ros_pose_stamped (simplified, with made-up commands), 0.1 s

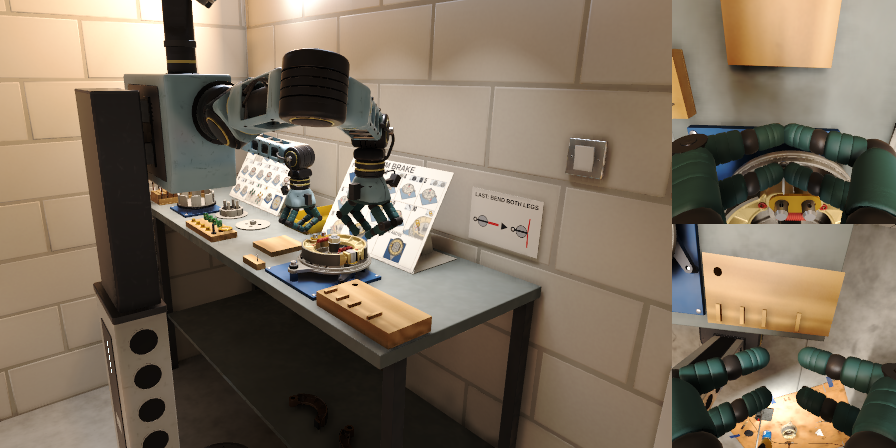R 301 -334 201, 0 0 -100, 18 -98 0, 20, tips 19 -18 109, 19 18 109, -19 18 108, -19 -18 109. L 400 108 81, 0 0 -100, 100 7 0, 0, tips 19 6 108, 19 -6 108, -19 -8 109, -19 7 109. Base. Camera -308 -1103 527, 54 79 -29, 82 -57 0
right_pose: {position: {x: 0.3011, y: -0.3342, z: 0.2008}, orientation: {x: 0.996, y: 0.088, z: 0.000, w: 0.002}}
right_gripper: {position: 0.0196}
right_thumb: {thumb_x: 0.0185, thumb_y: -0.0180, thumb_z: 0.1095}
right_index: {index_x: 0.0186, index_y: 0.0179, index_z: 0.1090}
right_middle: {middle_x: -0.0186, middle_y: 0.0175, middle_z: 0.1085}
right_ring: {ring_x: -0.0186, ring_y: -0.0176, ring_z: 0.1088}
left_pose: {position: {x: 0.3998, y: 0.1076, z: 0.0808}, orientation: {x: 0.684, y: 0.730, z: 0.001, w: 0.000}}
left_gripper: {position: 0.0000}
left_thumb: {thumb_x: 0.0187, thumb_y: 0.0056, thumb_z: 0.1081}
left_index: {index_x: 0.0186, index_y: -0.0059, index_z: 0.1082}
left_middle: {middle_x: -0.0186, middle_y: -0.0078, middle_z: 0.1089}
left_ring: {ring_x: -0.0186, ring_y: 0.0075, ring_z: 0.1090}
base: {forward: 0.0000, left: 0.0000, turn_left: 0.000}

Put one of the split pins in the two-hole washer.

right_pose: {position: {x: 0.3011, y: -0.3341, z: 0.2007}, orientation: {x: 0.996, y: 0.088, z: 0.001, w: 0.002}}
right_thumb: {thumb_x: 0.0185, thumb_y: -0.0184, thumb_z: 0.1095}
right_index: {index_x: 0.0186, index_y: 0.0182, index_z: 0.1090}
right_middle: {middle_x: -0.0186, middle_y: 0.0171, middle_z: 0.1082}
right_ring: {ring_x: -0.0186, ring_y: -0.0172, ring_z: 0.1085}
left_pose: {position: {x: 0.3988, y: 0.1051, z: 0.0799}, orientation: {x: 0.681, y: 0.732, z: 0.001, w: 0.000}}
left_thumb: {thumb_x: 0.0185, thumb_y: 0.0035, thumb_z: 0.1064}
left_index: {index_x: 0.0186, index_y: -0.0015, index_z: 0.1049}
left_middle: {middle_x: -0.0186, middle_y: -0.0008, middle_z: 0.1039}
left_ring: {ring_x: -0.0186, ring_y: 0.0005, ring_z: 0.1041}
base: {forward: -0.0001, left: -0.0001, turn_left: 0.000}
